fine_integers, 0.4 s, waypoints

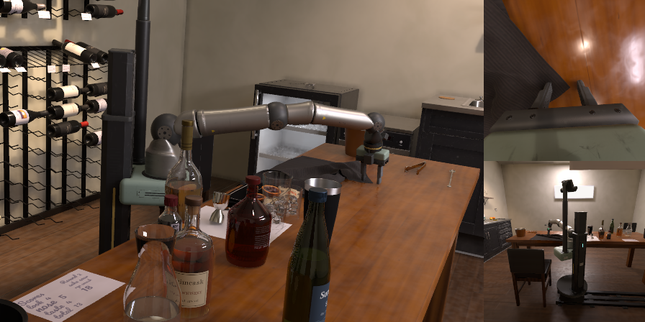R 804 23 775, 14 16 -98, 77 -64 0, 50. Base. Camera 69 -2072 1331, 11 97 -24, 99 -10 8
80388,2313,77538,-27466,-12941,-2995,4987,0,0,0

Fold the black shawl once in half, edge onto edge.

77412,1244,77233,-28484,-13237,-50,5000,0,6,-4
